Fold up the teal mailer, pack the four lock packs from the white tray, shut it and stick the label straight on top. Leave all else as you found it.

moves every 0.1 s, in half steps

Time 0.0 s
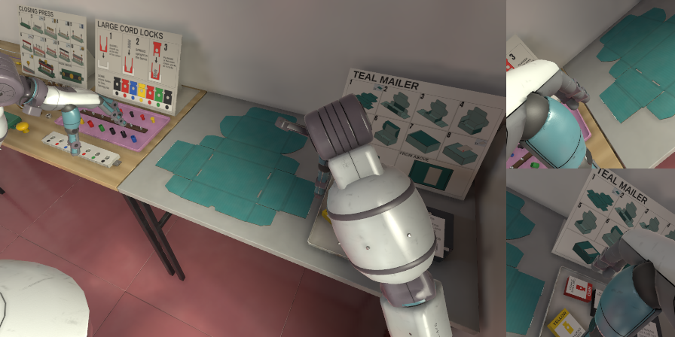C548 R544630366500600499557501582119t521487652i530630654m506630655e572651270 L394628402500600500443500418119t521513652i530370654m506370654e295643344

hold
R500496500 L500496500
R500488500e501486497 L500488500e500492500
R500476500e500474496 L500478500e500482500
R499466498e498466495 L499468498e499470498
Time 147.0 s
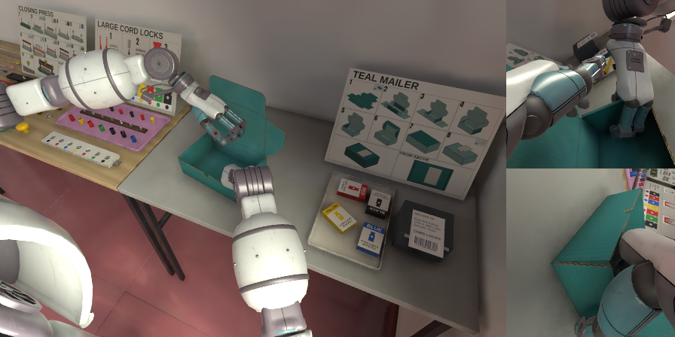C548 R494676397541574553416510553046t522527653i530597654m506590655e515651248 L473646415517598493409518537000t583382598i533399630m506395638e333608404

Ri500502500
Ri500499501
Ri500496501 L497506499
R498506496i500495501 L497508499
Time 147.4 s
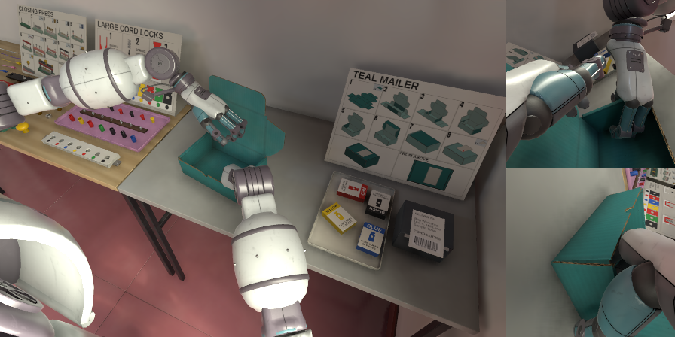C548 R495676397542574553416510553048t522525653i529598655m506591654e515651248 L473646415516598493409518537000t583382598i533399630m506395638e334607404

R498508495i500495500
R498506495i500496500
Ri501496500 L499504498
hold
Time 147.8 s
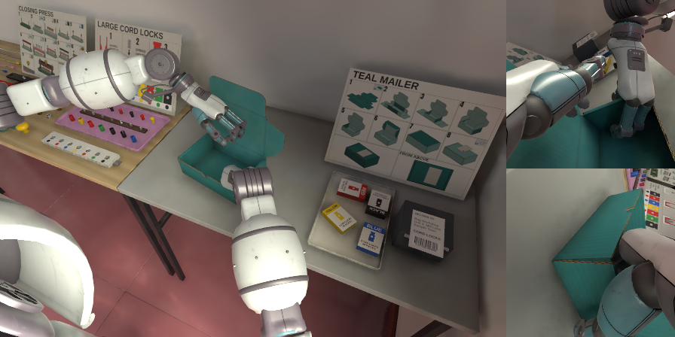C548 R494677396542574553416510553046t522525653i529593655m506591654e514651248 L473646415516598493409518537000t583382598i533399630m506395638e333608403

hold
R495482493i500499500 L484512503500476504500i500504499m501505498
R490458487 L469520505498452510500i499515493m501517492
R488438483500502500500 L459522505497440512500i499516491m500518491
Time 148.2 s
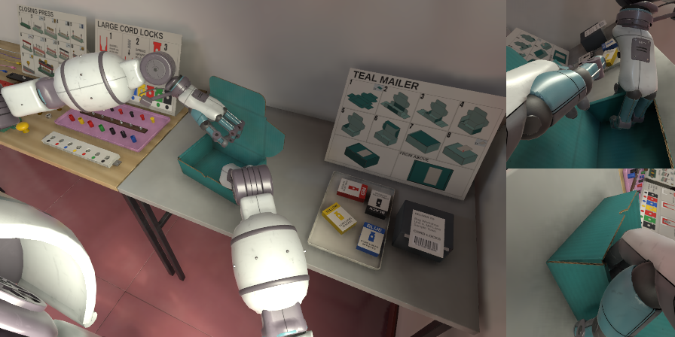C548 R494673395542574553416510553045t522525653i530591655m506591654e515651248 L470648416514599495404515522000t583382598i533406627m507402634e328607403

R490440482499504503500t500498500i500501500m500502500 L461518506498440510500i500505497m500505497
R498446481495510509500t500495500i500505500m500505500 L462520508498438510500t499499500i500504497m500505497
R508456479491518515500t500492500i500508500m500508500e493506505 L464522507498438510500t500501500
R515466478491524519500t500490500i500510500m500510500e485510505 L462520508499438512500t500501500
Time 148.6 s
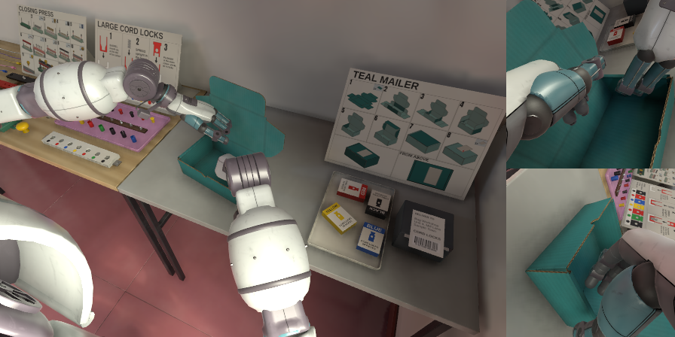C548 R492662391541577549418508557051t521522653i530594655m506594654e516650248 L463651417509600497402508485000t583382598i533415622m507412629e319609399

R519476479489526520500e484512503 L461520506499440512500t501501500m500501499
R521484478487528521500 L462518508499438512500t501500500
R522488480488528523500 L464522507499438512500
R522490481490526522500 L465524509499438512500
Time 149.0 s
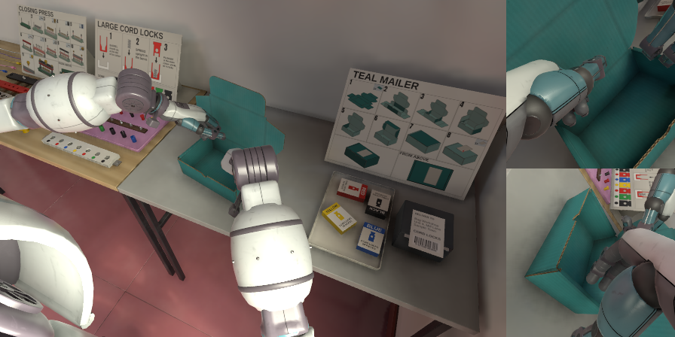C548 R497657386536587534431500572068t521514653i530602655m506603654e513652249 L453656419502600497420500440000t584383598i532417620m507414627e317614395

R524490481489526520500 L465530509499442512500
R524490481489526520500 L474540505500458509500
R524488481490528522500 L486548502501478506500
R524488481490528522500 L494546501500492504500
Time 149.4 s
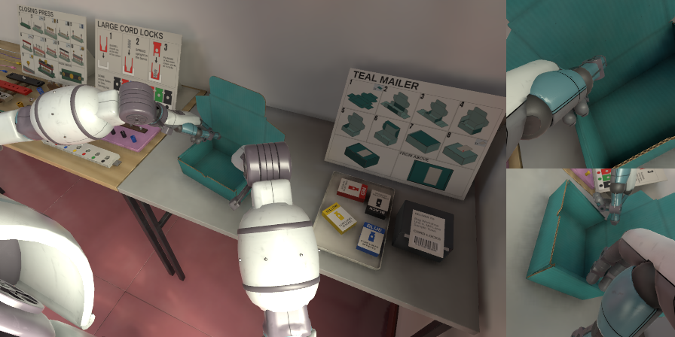C548 R501655381527594522445496584068t521514653i530602655m506603654e511654249 L448663420498600495441495419000t584382598i532417620m507414627e318620391

R524490481489526520500 L500534500e503508497
R524490481487526521500 L499528498e501504497
R524492481487526521500 L498538496e499508494
R525490482489526520500 L497544497m500499503
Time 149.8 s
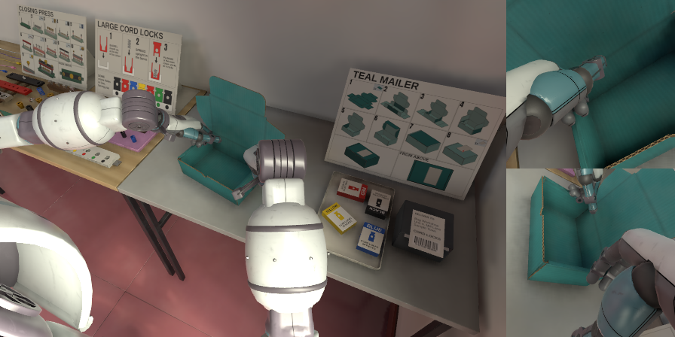C548 R505653376516598510462496593068t521514653i530602655m506603654e510654250 L448666421499600498442498419000t584382598i532417620m507416624e318621391

R525492482489526520500 L497550497
R526492484488526523500 Lm500498505
R527492486489526520500e490508511 Lm500498507
R519494494492516512500 Lm500498508
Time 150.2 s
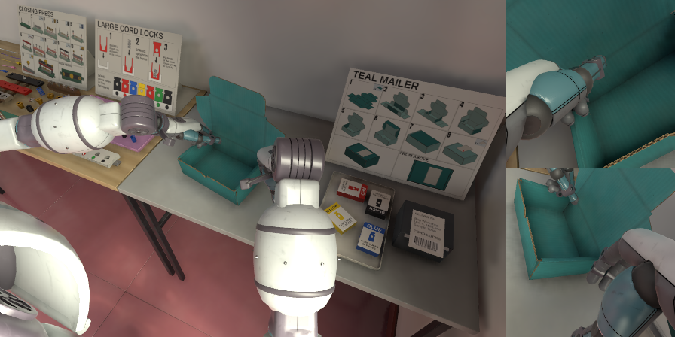C548 R510651371502600502480499598068t521514653i530602655m506603654e508656251 L448667421500600502442502419000t584382598i532417620m507416623e318622389

hold
Lm500497509
Lm500497509
Lm500497509
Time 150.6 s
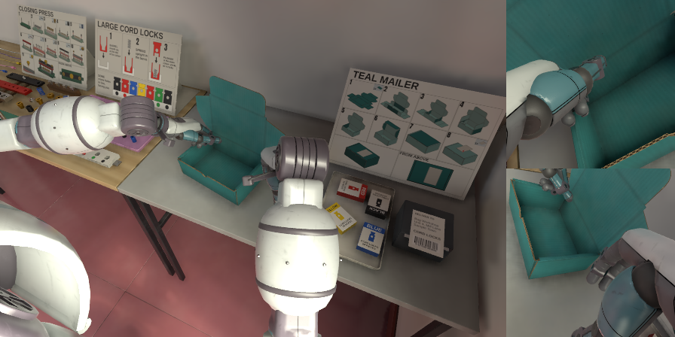C548 R510651371500600500483500598068t521514653i530602655m506603654e507656252 L448667421501600503442502419000t584382598i532417620m507416625e317622389

hold
hold
R504500509 Lm500497508
R506498513
R506498513 Lm501496507
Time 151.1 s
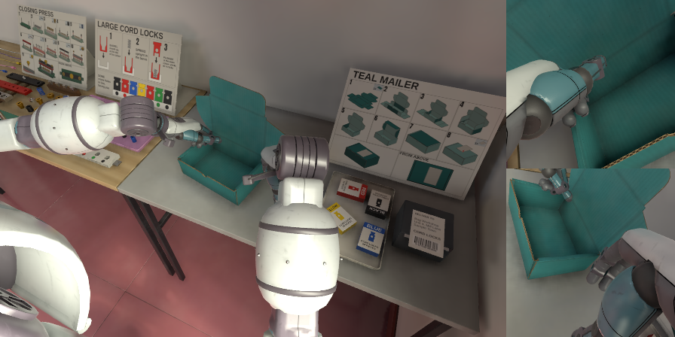C548 R511650371500600500483500598068t521514653i530602655m506603654e508656252 L448666421501600503442503419000t584382598i532417620m507416627e317622389

R505498511 L496548500
hold
hold
hold
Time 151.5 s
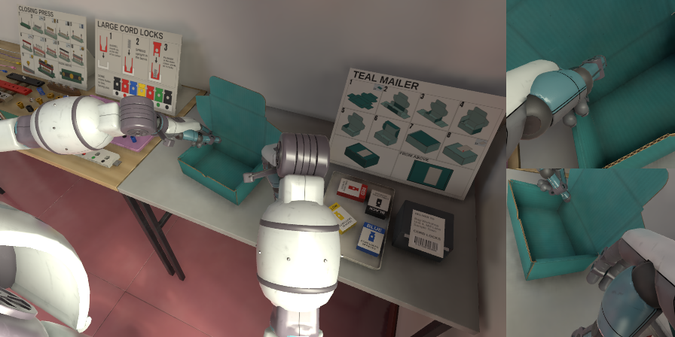C548 R511650372500600500483500598068t521514653i530602655m506603654e508655253 L448666421501600503442503419000t584382598i532417620m507417627e317622389

R541508519500512500500 L497502497
R582512532500522500500 L496460500484504507500i500495504m500488510
R604514538500528500500 L491432510487524501500i501485507m500475513
R602510534500528500500 L482420519493544494500i501485507m499480506e450428526
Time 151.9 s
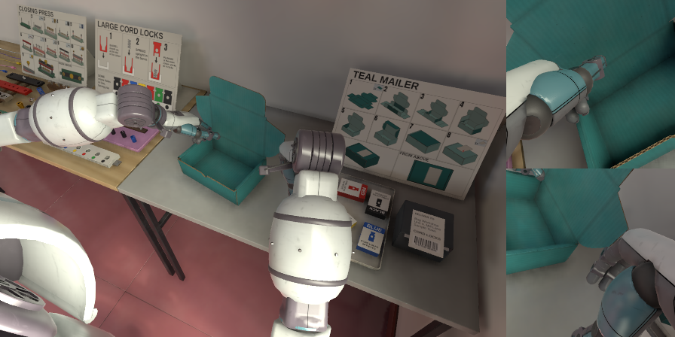C548 R524652377500600500495500600068t521514653i530602655m506603654e511655256 L448659421499600499437499422000t584382598i533410625m507402639e316618392

R598512529500528500500 L469440518496558491500i500489505m499492499
R596512530502528499500e507492532 L467458519496564486500
R599516531501528497500e507492532 L468470523498564486500m500503498
R601518532501528497500e510492533 L472472525499564483500m500501499
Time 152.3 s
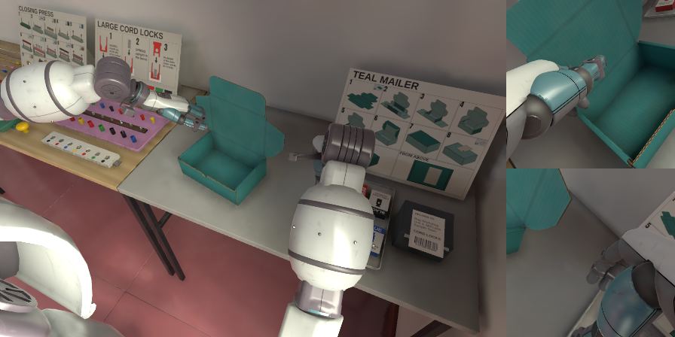C548 R543654383499600500514500599068t521514653i530602655m506603654e513652263 L442649425505600498411504455000t584382598i533399630m506394638e303605394

R601518532501528497500 L474472525497564484500
R601518530499528498500 L472470525497562484500
R601514530501528497500 L472468525500562485500
R593514529501526497500 L472470525500564485500
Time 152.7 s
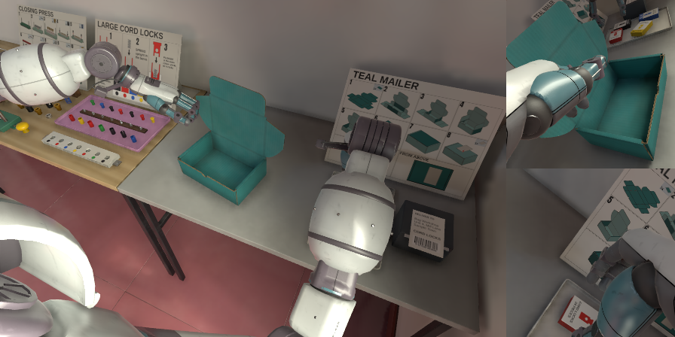C548 R564656390499600500533501595068t521514653i530602655m506603654e517649271 L437643429513599495401513498000t584382598i533399630m506395637e298597395

R560514517501518497500 L474472525500564485500
R526508508 L474472525500564485500
L473472523500564485500
L474472520499560487500
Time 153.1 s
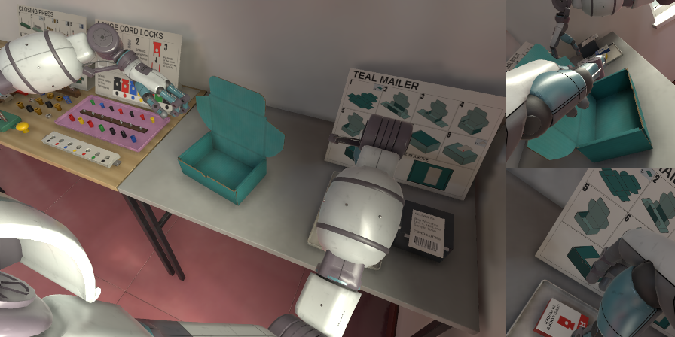C548 R572657392500600500540500592068t521514653i530602655m506603654e518648274 L431637434520597489412523541000t584382598i533399630m506395637e303599398

L486482513499540492500
L496494506
hold
hold
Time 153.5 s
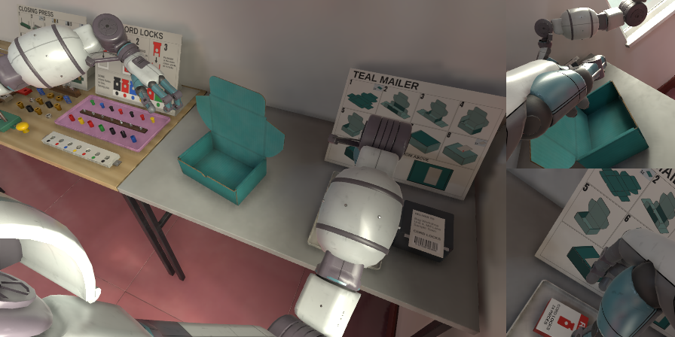C548 R572658392500600500540500592068t521514653i530602655m506603654e518648274 L430634435522596485421527556000t584382598i533399630m506395637e308599400

hold
hold
hold
R498504496 L501500502
R497504493
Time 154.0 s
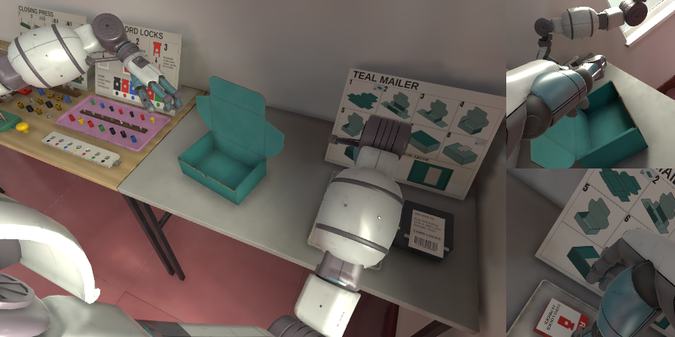C548 R572658392500600500540500592068t521514653i530602655m506603654e518648274 L429634435522596485421526556000t584382598i533399630m506395637e308599400

hold
L500500500
hold
hold
hold
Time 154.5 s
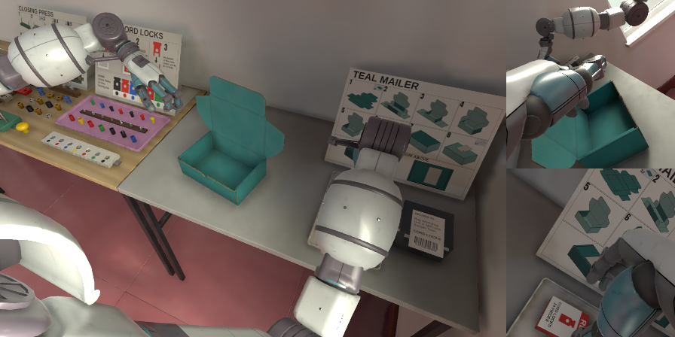C548 R571658391500600500540500592068t521514653i530602655m506603654e518648273 L430634435522596485421526556000t584382598i533399630m506395637e308599400

R495536498
R488568499500498500500
R488584497
R493568499500498500500
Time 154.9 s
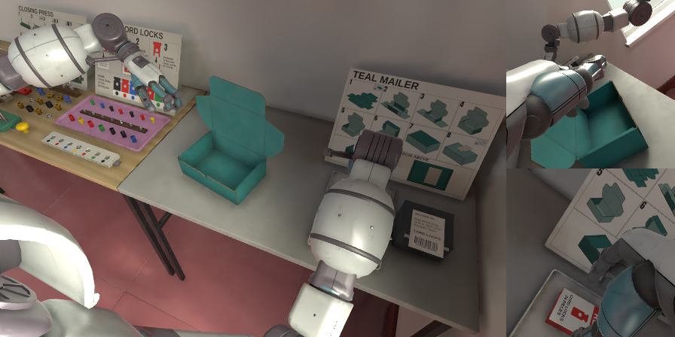C548 R570668391500600500539500592068t521514653i530602655m506603654e514651271 L430634435522596485421526556000t584382598i533399630m506395637e308599400

R497556499
R497546499
R499528498
hold
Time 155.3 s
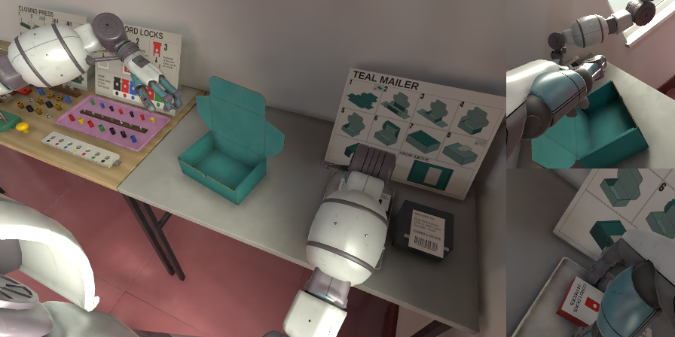C548 R569677391500600500539500592068t521514653i530602655m506603654e512653269 L430634435522596485421526556000t584382598i533399630m506395637e308599400

R500502500
Rt500504500i500499500m500499500
Rt500508500i500495500m500495500
Rt500510500i500492500m500492500
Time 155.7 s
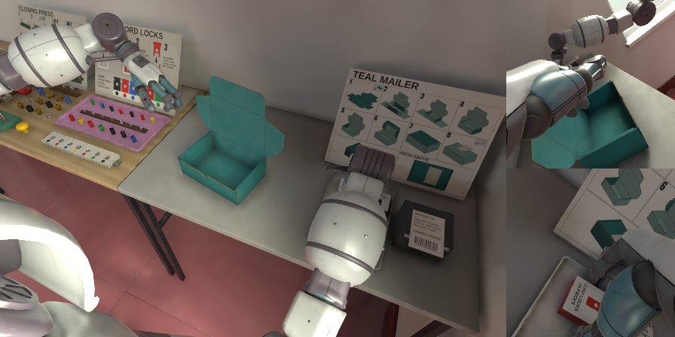C548 R569678391500600500539500592066t522516653i530602655m506602654e512653269 L430634435522596485421526556000t584382598i533399630m506395637e308599400

Rt500504500i500490500m500490500
Rt500503500i500495500m500495500
Rt500500499i500499500m500501500
Rt500507499i500498499m500501500
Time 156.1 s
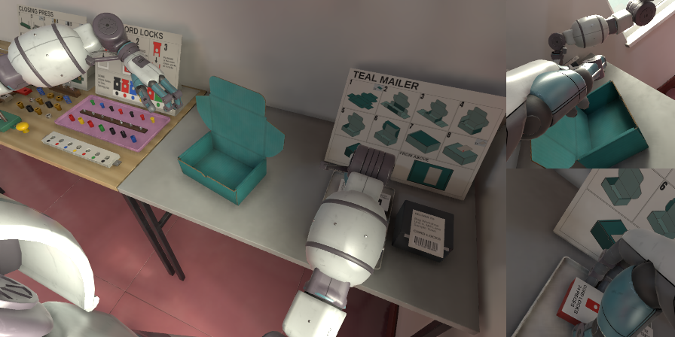C548 R569678391500600500539500592053t521521653i530594655m506595654e512653269 L430634435522596485421526556000t584382598i533399630m506395637e308599400

Rt501512498i500494499m500498499
Rt501514498i500491499m500496499
hold
Rt501513498i499490498m500494499
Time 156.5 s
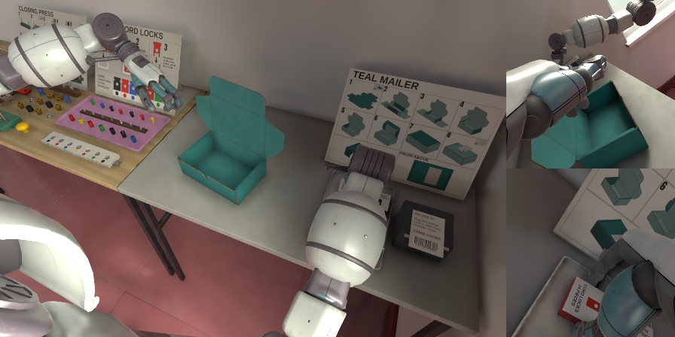C548 R569678391500600500539500592050t521524653i530594655m506595654e512653269 L430634435522596485421526556000t584382598i533399630m506395637e308599400

hold
hold
Rt501514498i500491499m500496499
hold
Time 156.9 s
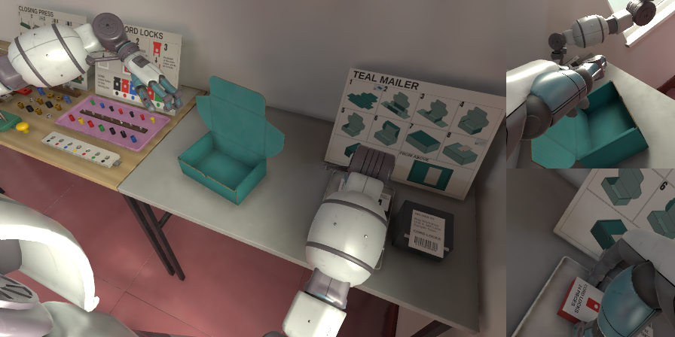C548 R569678391500600500539500592050t521523653i530593654m506594654e512653269 L430634435522596485421526556000t584382598i533399630m506395637e308599400

R500498500
hold
hold
hold
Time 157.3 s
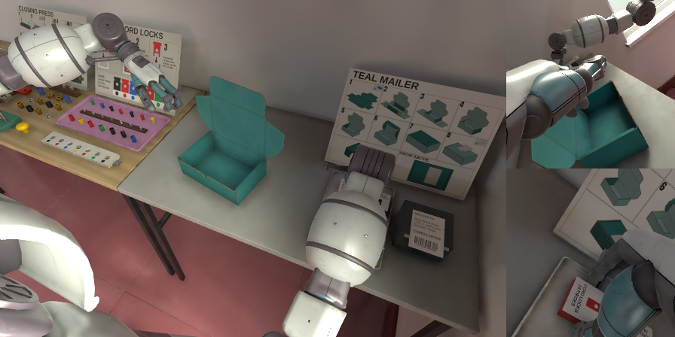C548 R569677391500600500539500592050t521523653i530593655m506594654e512653269 L430634435522596485421526556000t584382598i533399630m506395637e308599400

R500456500e507494510
R495412498e516486517
R477390497
R450408491
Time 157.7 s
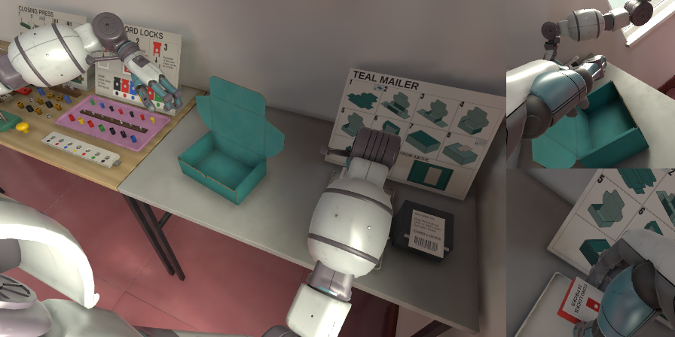C548 R566662390500600500539500592050t521523653i530593655m506594654e514651271 L430634435522596485421526556000t584382598i533399630m506395637e308599400

R421440484 L499502498
R402466480
R390486478
R388490479
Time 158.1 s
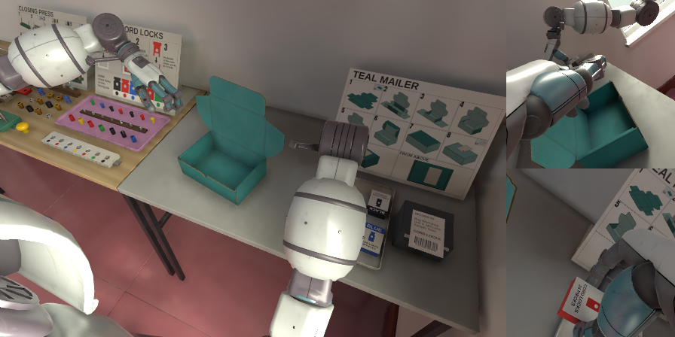C548 R547655386501600500539499592050t521523653i530593655m506594654e509654268 L429634435522596485421526556000t584382598i533399630m506395637e308599400

R387494477
R386496478
R385496483
R386494489e445524500
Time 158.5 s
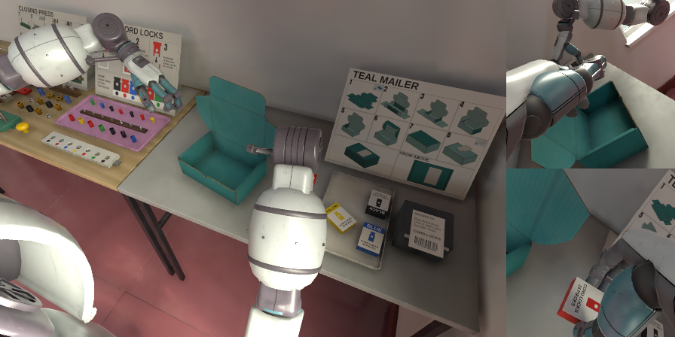C548 R524654382501600500539499592050t521523653i530593655m506594654e500660263 L430634435522596485421526556000t584382598i533399630m506395637e308599400

R387498501499502503500
R387498517499504503500
R392500532498506501500
R397500545500508500500e453510551
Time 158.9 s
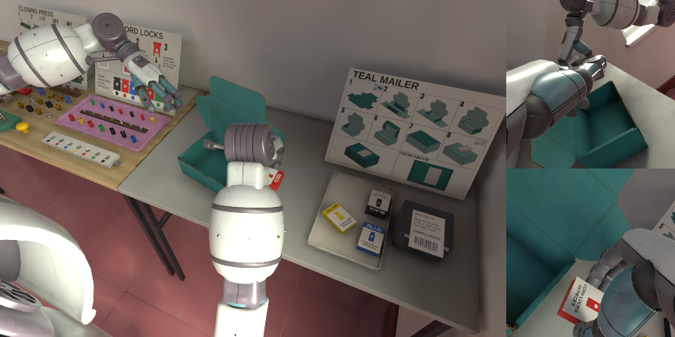C548 R502653386500600500542500591050t521523653i530593655m506594654e488664268 L429634435521596485421526556000t584382598i533399630m506395637e308599400

R403502558500510500500e483498556
R409502566500510500500e495492563
R413500571500510500500e508484568
R411502572501512502500e512480571
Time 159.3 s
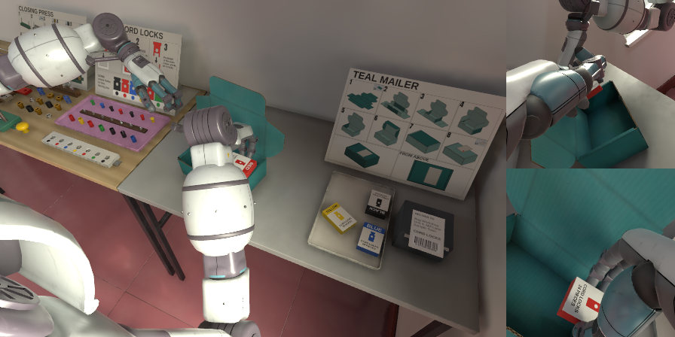C548 R483653399501600500549500587050t521523653i530593655m506594654e485663280 L430634435521596485421526556000t584382598i533399630m506395637e308599400

R411502572501512502500e531468576
R411504572501510502500e524466579 L500500500
R413502571501510502500e522462584
R418502567501510502500e519458583
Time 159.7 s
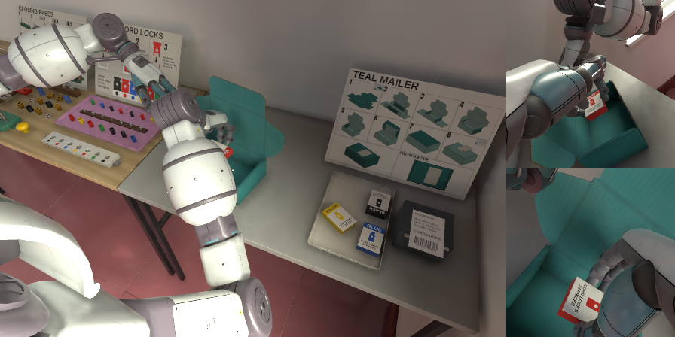C548 R465654414500600500556500583050t521523653i530593655m506594654e490656297 L430634435521596485421526556000t584382598i533399630m506395637e308599400

R449500542e518470556
R481500517e507488521
R500500500501500502500e502500499
hold
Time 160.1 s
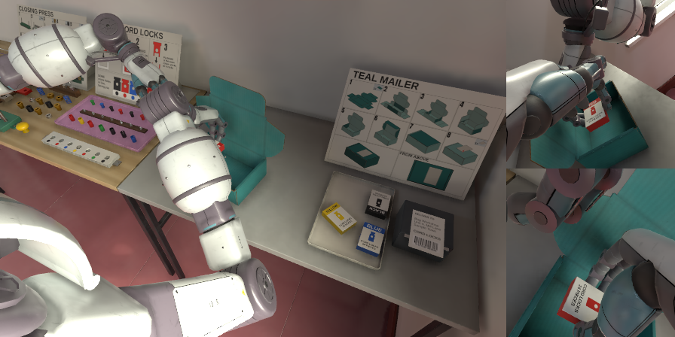C548 R461654418500600500558500582050t521523653i530593655m506594654e492652304 L430634435522596485421526556000t584382598i533399630m506395637e308599400

hold
hold
hold
R500500500
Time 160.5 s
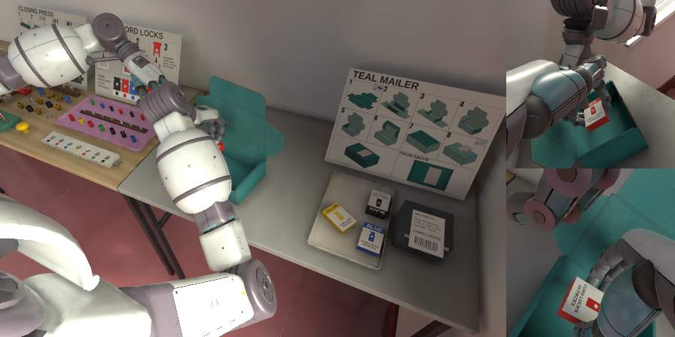C548 R461654418500600500558500582050t521523653i530593655m506594654e492652304 L429634435522596485421526556000t584382598i533399630m506395637e308599400

R500502500
hold
hold
hold
R501540502
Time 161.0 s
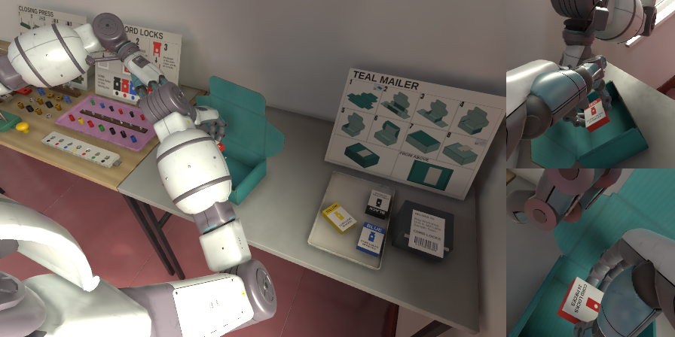C548 R461654418500600500558500582050t521523653i530593655m506594654e492652304 L430634435522596485421526556000t584382598i533399630m506395637e308599400

R503582503
R503606501e497522458
R503594501e498518461
R502572499e498512470
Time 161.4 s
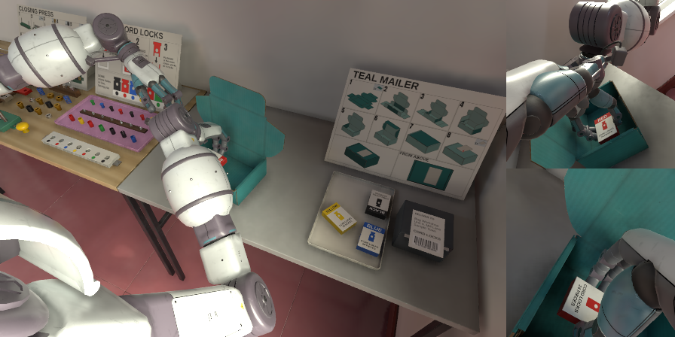C548 R461672418500600499558500582050t521523653i530593655m506594654e491656297 L430634435522596485421526556000t584382598i533399630m506395637e308599400

R499548498t500510499i500493499m500497500e497508479
R498522501t500503500i500498500m500499500
Rt500499500i500501500m500501500
hold
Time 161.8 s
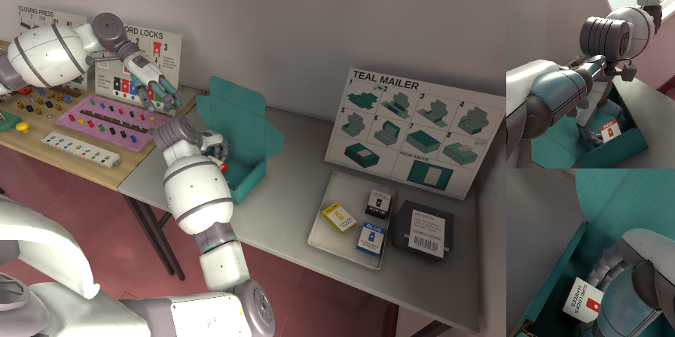C548 R461678418500600500558500582052t521522653i530594655m506594654e491656295 L430634435522596485421526556000t584382598i533399630m506395637e308599400

Ri500501500m500501500
Rt501500500i500501500m500501500
Rt500497500i500503500m500503500
Rt500492500i500507500m500506500
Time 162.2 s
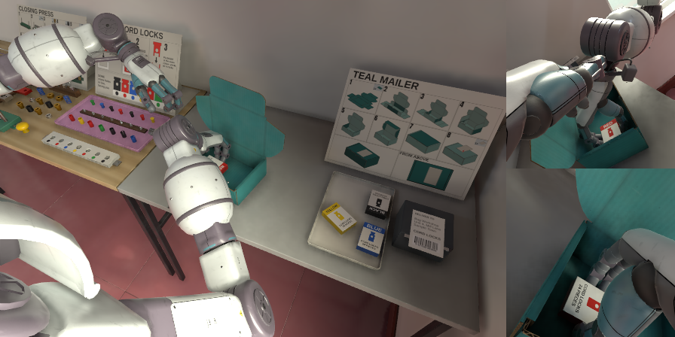C548 R461678418500600500558500582055t521521653i530596655m506596654e491657294 L430634435522596485421526556000t584382598i533399630m506395637e308599400

Ri500506500
Rt500496500
hold
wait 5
R502498499
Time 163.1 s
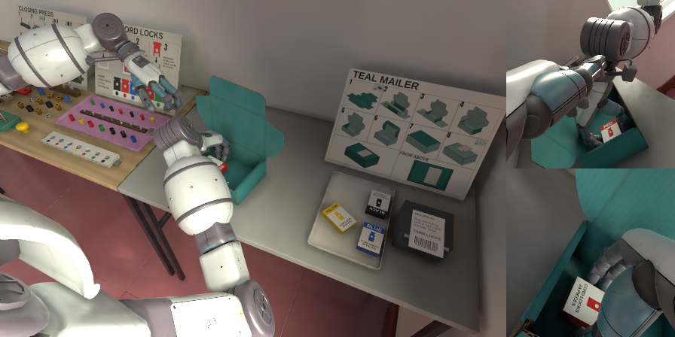C548 R461678418500600500558500582067t521514653i530602655m506601654e491657294 L430634435522596485421526556000t584382598i533399630m506395637e308599400

hold
hold
hold
R500454500
R499408498
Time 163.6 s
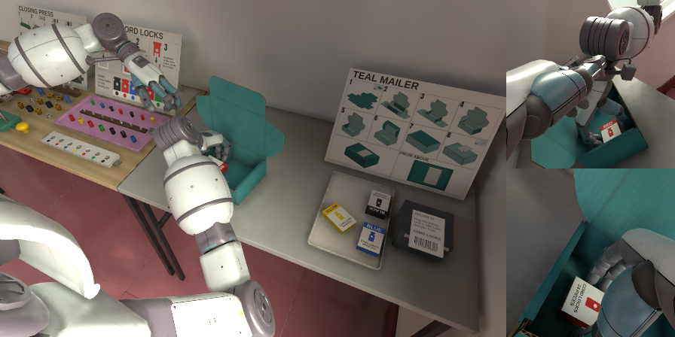C548 R461676418500600499558500582067t521514653i530602655m506601654e491656295 L430634435521596485421526556000t584382598i533399630m506395637e308599400

R507380495e513478540
R519394483e523478532
R547428462e541486493
R575466441e553494453
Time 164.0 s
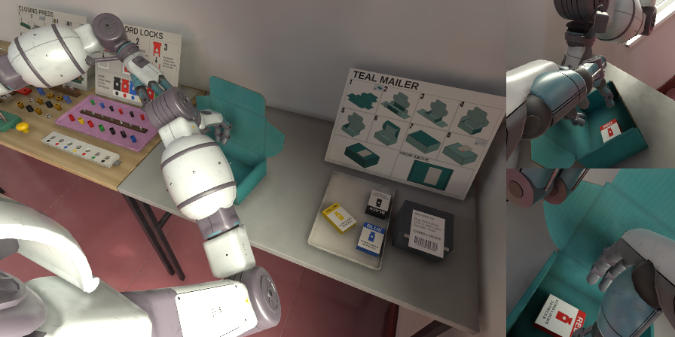C548 R465655414500600500558500582067t521514653i530602655m506601654e495653299 L429634435522596485421527556000t584382598i533399630m506395637e308599400

R592492427e562498423
R593496424e563498414
R591498423e562494412
R592500425e560490408
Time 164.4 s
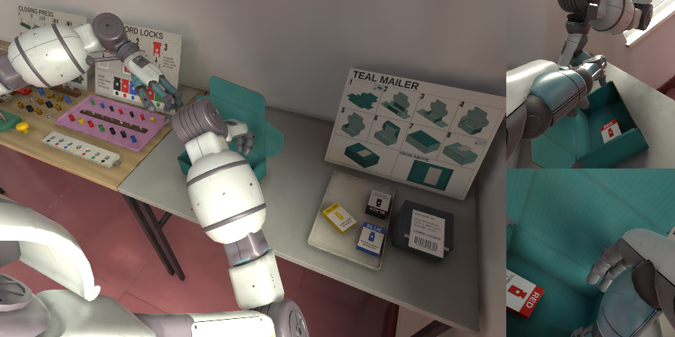C548 R484654399500600500558500582067t521514653i530602655m506601654e508652282 L430634435522596485421526556000t584382598i533399630m506395637e308599400

R592500427e558484407
R593500429500502500500m500501500e553480407
R597502431500506500500e548476411
R600502439500508500500
